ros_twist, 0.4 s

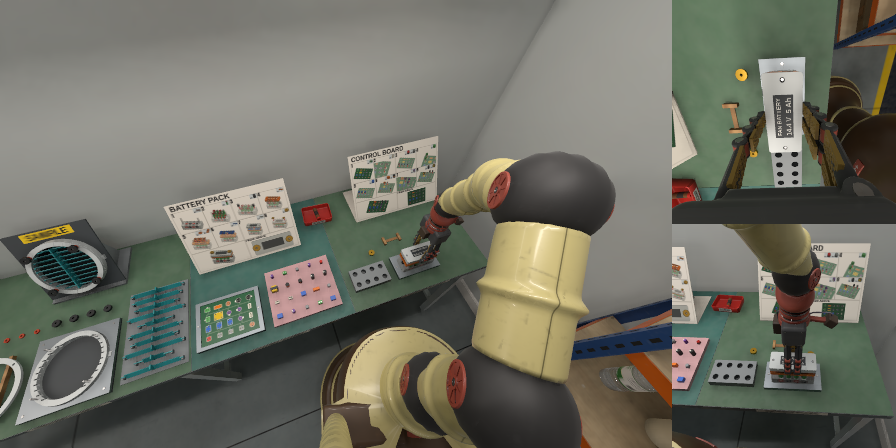R 463 -157 115, 0 0 -100, -96 -27 0, 57. Base. Camera 47 186 938, 55 -3 -83, -5 -100 0

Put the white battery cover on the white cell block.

twist: {linear: {x: 0.000, y: 0.000, z: -0.008}, angular: {x: 0.00, y: 0.00, z: 0.00}}
gripper: {position: 0.048}
cmd_vel: {linear: {x: 0.000, y: 0.000}, angular: {z: 0.000}}
